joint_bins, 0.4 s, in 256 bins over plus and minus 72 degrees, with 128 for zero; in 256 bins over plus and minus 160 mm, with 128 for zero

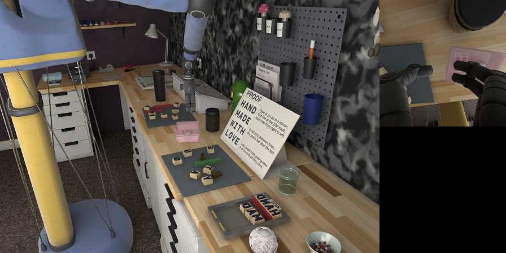R joints 80 32 -117 99 -59 -14 -92, 672 -164 851, -1 0 -100, -39 -92 0, 41, tips 0 -32 159, 15 31 161, -15 31 160. Torso joints 932. Base. Camera -36 -1573 1460, 41 82 -41, 89 -46 -4

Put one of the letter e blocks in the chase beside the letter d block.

127 108 129 115 127 132 117 68 128 128 128 128 128 128 128 128 128 130 128 128 128
